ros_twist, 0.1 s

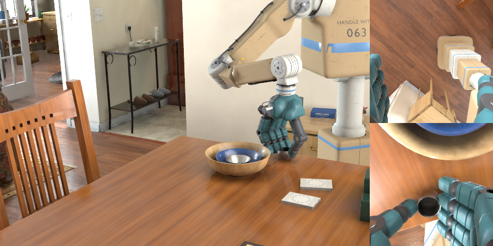R 313 -405 40, -1 0 -100, -91 -41 2, 33, tips 0 -37 179, 43 22 183, 14 23 183, -14 22 183, -43 22 183. L 283 337 434, 0 1 -100, 0 -100 -1, 156, tips 0 97 180, 43 -93 183, 14 -93 183, -14 -93 183, -43 -93 183. Camera 1868 -1067 641, -93 20 -29, 22 97 -4

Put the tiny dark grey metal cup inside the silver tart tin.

right_twist: {linear: {x: 0.023, y: -0.061, z: 0.178}, angular: {x: 0.01, y: 0.01, z: -0.18}}
right_gripper: {position: 0.019}
right_thumb: {thumb_x: 0.000, thumb_y: 0.000, thumb_z: 0.000}
right_index: {index_x: 0.000, index_y: 0.000, index_z: 0.000}
right_middle: {middle_x: 0.000, middle_y: 0.000, middle_z: 0.000}
right_ring: {ring_x: 0.000, ring_y: 0.000, ring_z: 0.000}
right_little: {little_x: 0.000, little_y: 0.000, little_z: 0.000}
left_twist: {linear: {x: 0.000, y: 0.000, z: 0.000}, angular: {x: 0.00, y: 0.00, z: 0.00}}
left_gripper: {position: 0.156}
left_thumb: {thumb_x: 0.000, thumb_y: 0.000, thumb_z: 0.000}
left_index: {index_x: 0.000, index_y: 0.000, index_z: 0.000}
left_middle: {middle_x: 0.000, middle_y: 0.000, middle_z: 0.000}
left_ring: {ring_x: 0.000, ring_y: 0.000, ring_z: 0.000}
left_little: {little_x: 0.000, little_y: 0.000, little_z: 0.000}
